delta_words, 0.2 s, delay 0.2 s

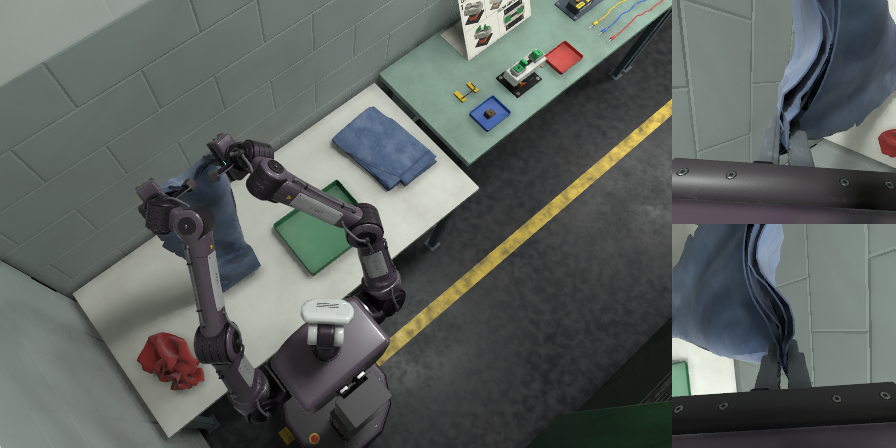R -311 1286 678, -67 67 32, -46 -71 54, 7. L -441 1292 578, -36 74 57, 47 67 -57, 7. Base. Camera 2206, 1 93 36, 100 -1 0

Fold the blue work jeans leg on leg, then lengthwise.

R right 0 tipaway 0 close 1 L right 0 close 2
